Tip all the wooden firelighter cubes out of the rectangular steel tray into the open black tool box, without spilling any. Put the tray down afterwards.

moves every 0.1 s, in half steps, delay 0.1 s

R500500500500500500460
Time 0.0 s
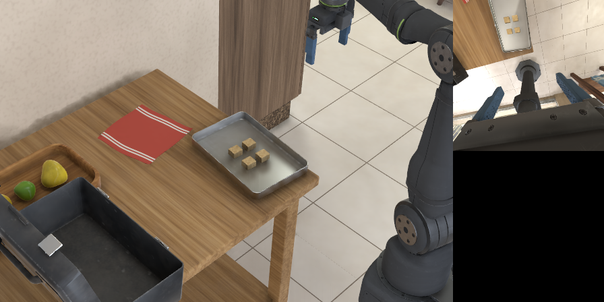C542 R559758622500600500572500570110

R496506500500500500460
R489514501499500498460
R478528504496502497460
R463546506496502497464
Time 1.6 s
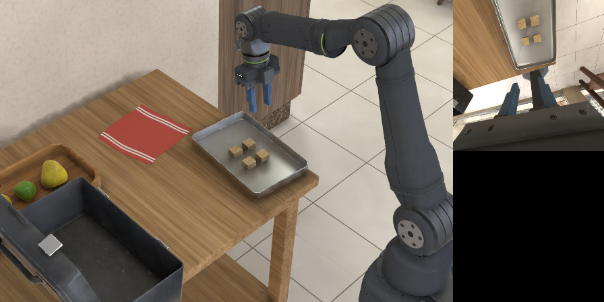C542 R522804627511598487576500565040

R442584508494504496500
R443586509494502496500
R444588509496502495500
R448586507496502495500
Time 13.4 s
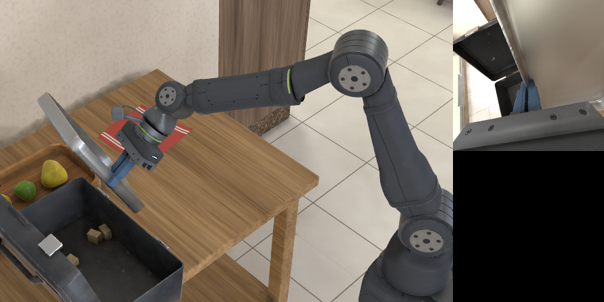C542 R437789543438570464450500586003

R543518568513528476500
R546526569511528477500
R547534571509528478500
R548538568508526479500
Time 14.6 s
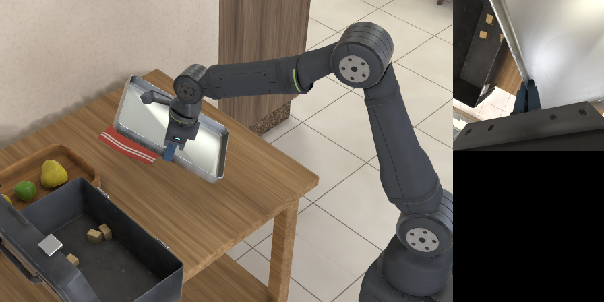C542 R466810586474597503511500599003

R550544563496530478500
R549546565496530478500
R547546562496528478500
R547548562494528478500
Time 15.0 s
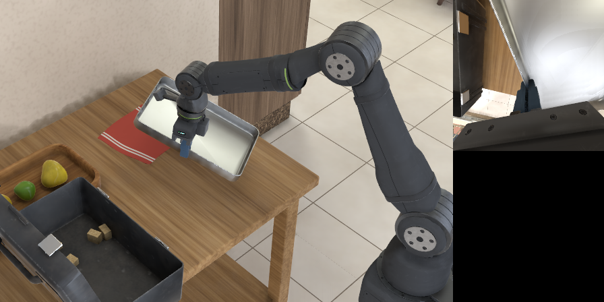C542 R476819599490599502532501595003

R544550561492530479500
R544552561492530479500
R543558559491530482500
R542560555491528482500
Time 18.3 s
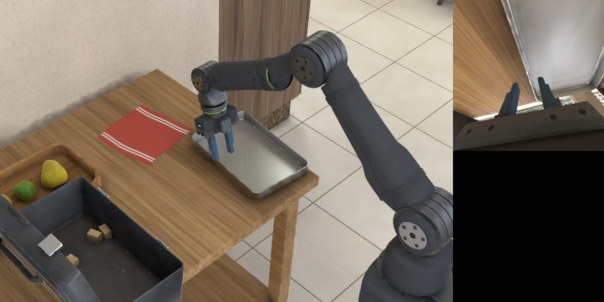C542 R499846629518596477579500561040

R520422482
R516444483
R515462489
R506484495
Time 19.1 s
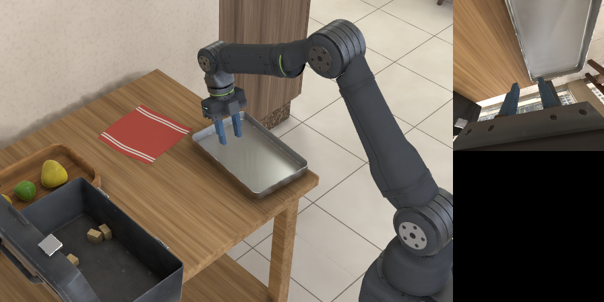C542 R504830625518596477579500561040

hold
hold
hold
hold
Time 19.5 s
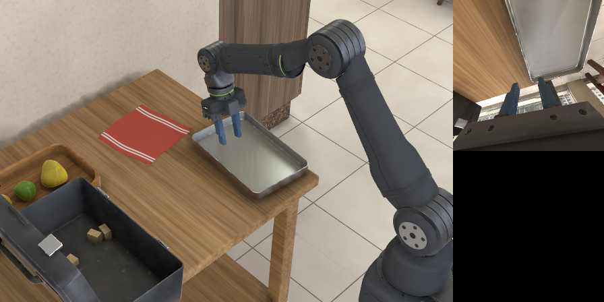C542 R504830625518596477579500561040

hold
hold
hold
hold
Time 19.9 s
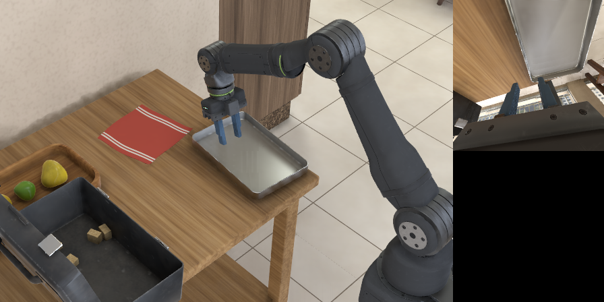C542 R503830625518596477579500561040

done
